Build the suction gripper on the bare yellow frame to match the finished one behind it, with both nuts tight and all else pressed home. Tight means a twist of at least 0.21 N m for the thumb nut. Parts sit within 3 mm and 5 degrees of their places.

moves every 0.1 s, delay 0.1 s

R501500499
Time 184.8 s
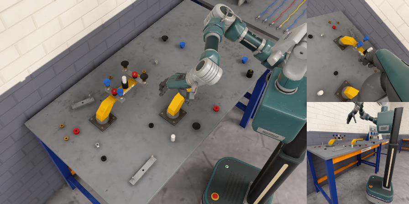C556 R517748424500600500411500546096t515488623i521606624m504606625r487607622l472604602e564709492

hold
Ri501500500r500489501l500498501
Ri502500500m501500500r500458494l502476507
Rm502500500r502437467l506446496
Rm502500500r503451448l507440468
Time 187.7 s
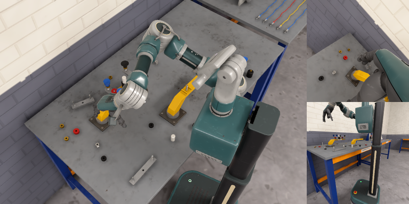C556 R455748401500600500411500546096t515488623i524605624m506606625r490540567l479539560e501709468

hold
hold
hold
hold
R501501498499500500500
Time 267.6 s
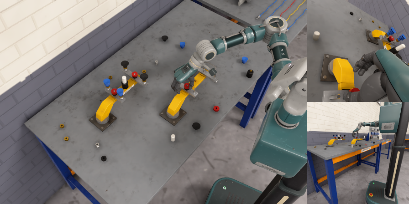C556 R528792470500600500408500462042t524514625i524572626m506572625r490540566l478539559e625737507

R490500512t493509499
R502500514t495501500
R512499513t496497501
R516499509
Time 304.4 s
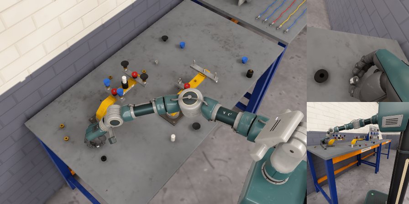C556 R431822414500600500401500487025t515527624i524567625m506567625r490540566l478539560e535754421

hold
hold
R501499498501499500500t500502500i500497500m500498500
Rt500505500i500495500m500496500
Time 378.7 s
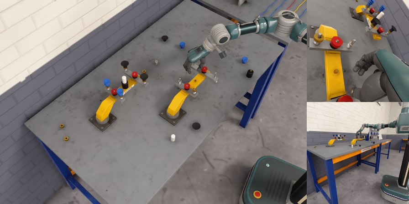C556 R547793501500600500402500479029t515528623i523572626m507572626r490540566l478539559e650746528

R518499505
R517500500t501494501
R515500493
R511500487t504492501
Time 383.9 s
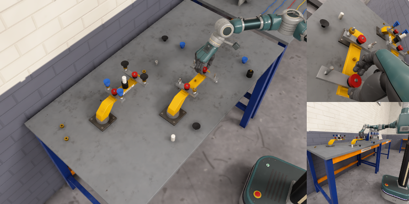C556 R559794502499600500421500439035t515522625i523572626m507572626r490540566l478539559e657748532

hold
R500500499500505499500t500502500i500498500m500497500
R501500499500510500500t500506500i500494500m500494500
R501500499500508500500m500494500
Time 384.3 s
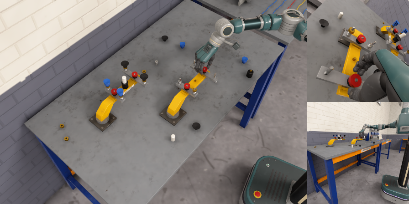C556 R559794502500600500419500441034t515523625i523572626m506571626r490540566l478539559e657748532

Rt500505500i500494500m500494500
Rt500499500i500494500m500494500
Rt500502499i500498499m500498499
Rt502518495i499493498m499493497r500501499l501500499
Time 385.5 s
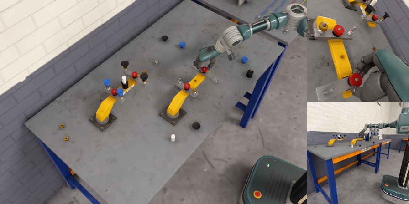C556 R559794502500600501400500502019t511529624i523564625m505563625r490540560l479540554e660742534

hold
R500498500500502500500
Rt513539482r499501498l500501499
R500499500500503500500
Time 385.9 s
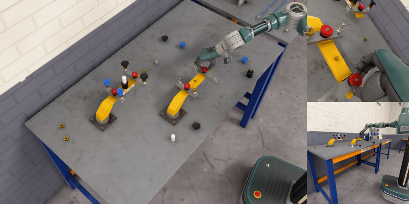C556 R559794502500600500402500520019t510529624i523563625m504563625r490541558l479540552e659739533

R500499500500516500500
R500499499500529499500t512539481r500502499l500501499
R500499499500536499500
R501499499500538500500
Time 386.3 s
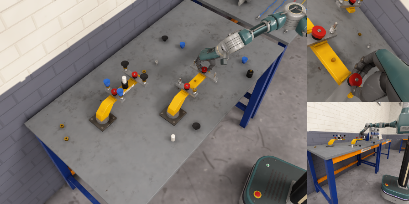C556 R559794502500600500411500546019t510529624i523563625m504563625r490542556l478542551e654739530

R501499500500538500500e475497481
R500499499500538500500t516539481i496480492m501484492
R501499499501539499500
R502499500501536499500t517539481m501481491e475500476
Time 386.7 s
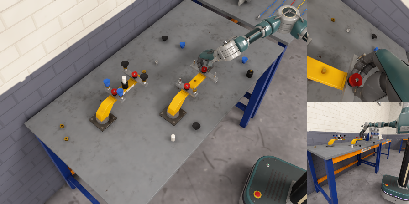C556 R559794502499600500447500585018t509530623i524562625m504564625r490543556l478542551e643739521

R502499501500523499500
hold
R503499500500503500500
hold
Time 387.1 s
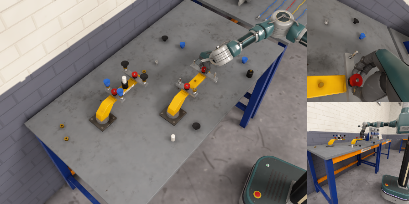C556 R559794502500600500471500596018t510529624i523563625m504562625r490543556l478542551e640738518

Rt515539481m501485492
R500499499500503499500
R500500499500517499500
R500500498499532500500
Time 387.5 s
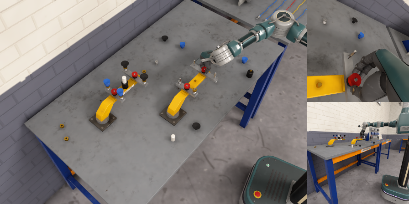C556 R560794503500600500476500597018t512529624i523563625m504561624r490543556l478542551e638739516

R499500498499540500500e477502470
R499500498500541500500i497477491m501490495e475492465
R498499498501541500500t519539480m501491496e477494463
R496499499500538500500e479500464
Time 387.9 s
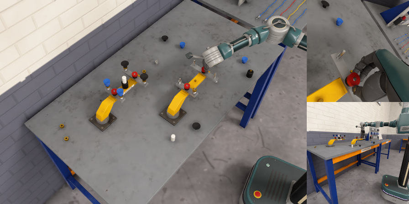C556 R561794502501600500531500595011t509533623i523564625m505555622r490543556l478542551e629738503

R495499500500525501500t511533484i497481493m500492496e486500475
R496499501500510501500t512534484i496477492m500489496
hold
R496499500i495477492m500488495
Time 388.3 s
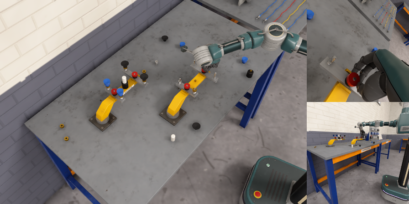C556 R561794502501600501557499582001t503542619i525563625m505553621r490543556l478542551e626738498

Rt516529486i494477491m500487494
Rt516529487
Rt516518494i498484494m502494496r500499502l501499502
Rt511496502i502498498m500508501r500498506
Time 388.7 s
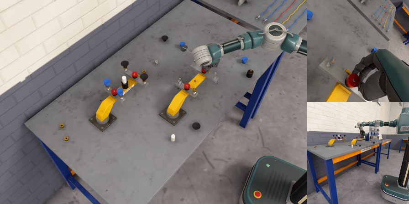C556 R561794502501600501558499582000t503543620i520562626m506553623r490543556l478542551e625738497

Rt508481504i503509499m500518502l501498507
Rt509479504i501509500m500519503r500499507l500499504
Rt512479503i501508500m500515502
R500500499499499500500t511489501i500503500m500505500r500499503l500500502
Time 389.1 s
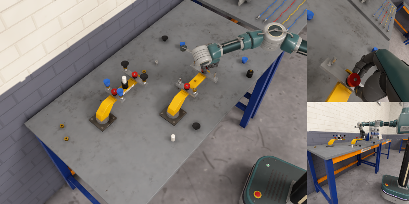C556 R559794502501600501557499582031t510525624i524571625m506571625r490540564l478540557e625738497

Rt504498501m500499500r500500502
R503497498t500503500i500499500
R502494498i500499500
R501490498l500499501
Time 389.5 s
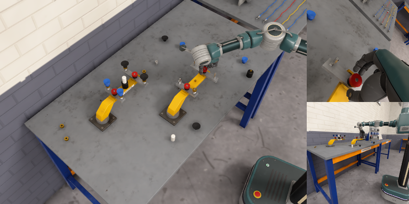C556 R559794503500600500557500582038t516520625i524572625m506572625r490540566l478540558e625738498

R500487498
R501487498e499491496
R501492498e499493496
hold
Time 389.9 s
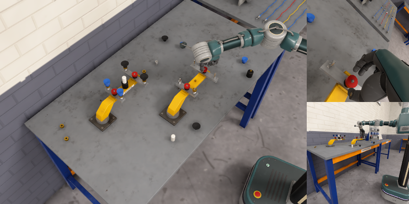C556 R559788502500600500557500582035t515521624i524572625m506572625r490540566l478539559e626734497

Rl501500500
hold
hold
R501501499
R501503500
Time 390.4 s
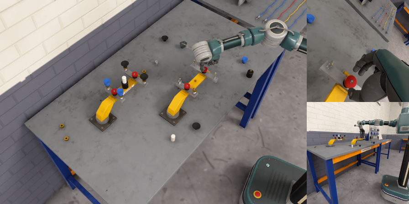C556 R559789502501600500557500582035t515521624i524572625m506572625r490540566l479539559e626734497

R501507500
R501510499
R501510499
R500508499
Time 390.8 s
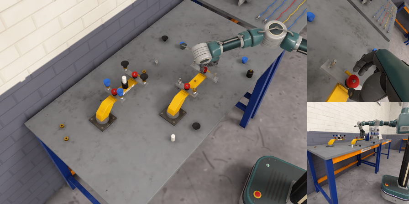C556 R559792503501600500557500582035t515521624i524572625m506572625r490540566l479539559e626736497

R501505499
R501502498
hold
hold
R501499498500482500500
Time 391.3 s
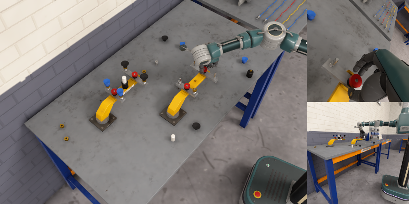C556 R559794503500600500557500582035t515521624i524572625m506572625r490540566l479539559e626737497

R501499499500463500500e517487528
R502499500500455501500
R501499500500455501500
R500499499500455500500e525489530
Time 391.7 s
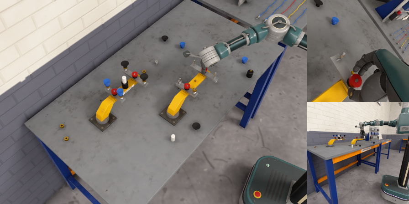C556 R559794503500600500517500598035t515521624i524572625m506572625r490540566l479539559e632733507

R500499498500454500500
R500499498500454500500
R501499499500458501500e528499527
R501499499500474501500
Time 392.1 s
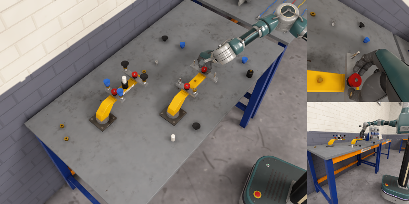C556 R559794503501600500445500584035t515521624i524572625m506572625r490540566l479539559e646729523

R500499499500490501500
hold
hold
R501500499500510500500t500502500i500498500m500497500
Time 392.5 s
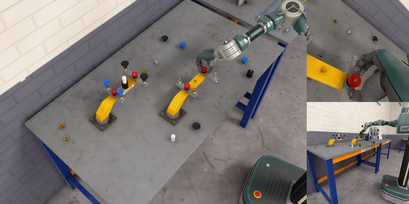C556 R559794503500600500432500574035t515521624i524572625m506572625r490540566l479539559e648729524

R501500498500518500500t500504500i500495500m500495500
R500499497500514500500t500504500m500495500
Rt500504500i500495500m500495500
Rt500504500i500495500m500495500
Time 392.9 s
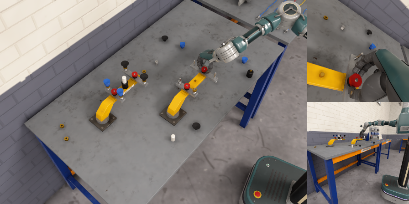C556 R559794502500600500446500584028t515525624i524568625m506567625r490540566l479539559e645729521

Ri500495500m500499500
Rt500506498i499497499m500497498r500500499
R500500499500503500500t501522493i498490496m500490495r500500497l500500498
R500500499500515500500t502528490i498487495m499486494
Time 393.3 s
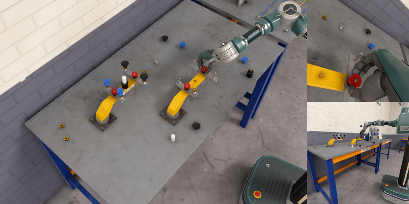C556 R559794503500600500447500585023t515527624i524565625m506564625r490540566l479539559e644729521

R501499499500528500500m499488495r500500497l501500497e481501481
R500499499500534499500t504528490i498487496m500488496r500500497
R501499499500533499500t507530489i497486496m500487495r500500497l501501498
R501499499501521500500t511534486i497485495m500484493r500500497l500500498
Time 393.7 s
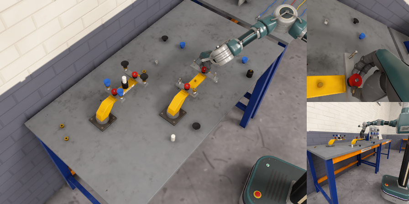C556 R559794503500600500483500599019t509529623i524562624m506563625r490540562l479539556e636731513

R501499498501508500500t514537483i497484494m499482491r500500497l500500498
R502499499500502500500t516537483m498481491l500500498
Rr500501497l500501498
R501500499500503500500t517537483l500501498
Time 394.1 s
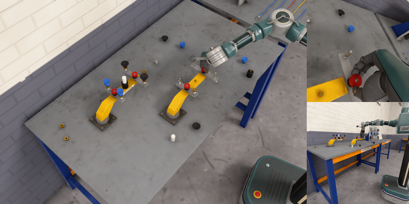C556 R559794503500600500496500600018t507530623i525561625m505563625r490540559l479540553e635731511

R500500499500513500500i496483493
R499499499500523500500t517537482m502484492r499501499l500501499e485504480
R498499499500519500500i495481492m502487493
hold
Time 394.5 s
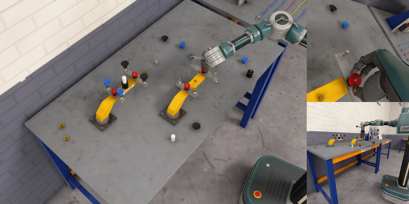C556 R560794502500600500512500599016t508530623i526562625m504560624r490541557l478541551e632732508

Rt520536483i494480492m500485493r500502499
hold
Rt516528489i496485494m500488495r500501500
Rt506510498i499494498m500496498r500499500
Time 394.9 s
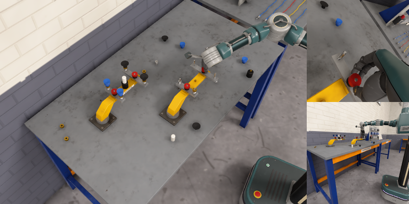C556 R560794503500600500519500598016t507531623i525563625m506561624r490543556l478541551e631732506

R498499499500500500500t500500499i501500500m499500500
Rt500499500i500501500m500501500r500499500
Rt501499500i500502500m500502500
Rt502499500i500502500m500502500
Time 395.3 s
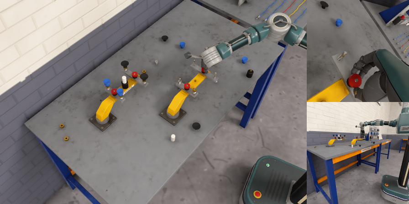C556 R559794503501600500519500598021t504528623i526564625m505564625r490542556l478541551e631732506

Rt504495500i500506500m500505500r500500502l500499501
Rt508492501i499507500m501509500l501498503
R500499499500497500500t509493501i498505500m501509500r500499506l501498505
R501499499500483500500t506498501m501504500r500499504
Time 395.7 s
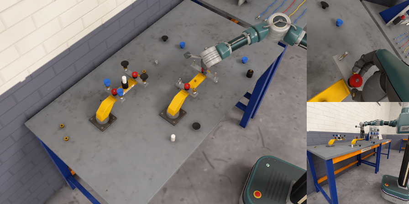C556 R559794503501600500517500598036t512521623i525571625m506572625r490541559l479539554e631732506

R502499499500468500500m500500501
R503499499500460500500r500500502l500500502
R502499499500458501500m500499500e525494528
R500499498500458501500r500500502l500500502
